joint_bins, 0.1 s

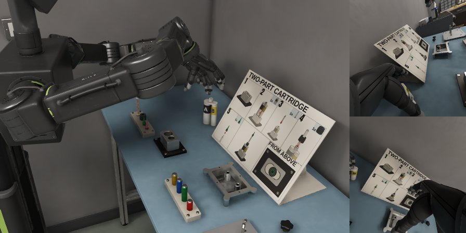R joints 111 14 -96 93 -106 81 -98, 543 39 307, 0 0 -100, 100 0 0, 81, tips 13 -10 103, 18 89 104, 3 89 105, -11 90 102, -24 88 86. L joints 50 57 -40 83 96 -66 -18, 570 300 161, -10 -28 -95, -83 55 -8, 81, tips 13 11 103, 20 -89 104, 5 -90 105, -9 -34 56, -18 -32 50. Torso joints 737. Camera 329 -943 772, 11 86 -50, 99 -12 0

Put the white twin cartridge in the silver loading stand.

129 128 128 128 129 128 127 255 128 128 128 128 128 128 128 128 128 128 128 128 128 128 128 146 126 108 121 131 131 123 255 128 128 128 128 128 128 128 128 128 128 128 128 128 128 128 127
